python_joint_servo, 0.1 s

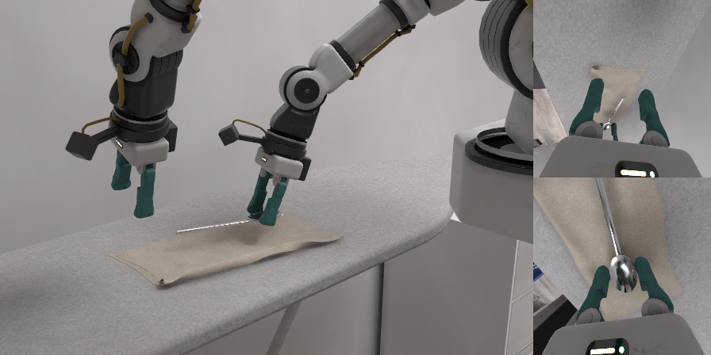R joints -1 72 43 78 -48 33 -16, 510 116 925, 12 32 -94, 94 -35 0, 36. L joints 43 40 23 103 -13 24 -113, 502 345 1010, 30 -3 -95, 95 -11 31, 50. Torso joints 776. Camera -229 790 1299, 70 -65 -31, -68 -73 -1
right.servo_j([-0.012, 1.258, 0.751, 1.356, -0.845, 0.572, -0.283])
right.gripper.move(0.036)
left.servo_j([0.759, 0.706, 0.407, 1.801, -0.227, 0.418, -1.964])
left.gripper.move(0.050)
torso.move(0.776)

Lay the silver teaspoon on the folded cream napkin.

right.servo_j([-0.010, 1.345, 0.809, 1.262, -0.847, 0.641, -0.481])
right.gripper.move(0.026)
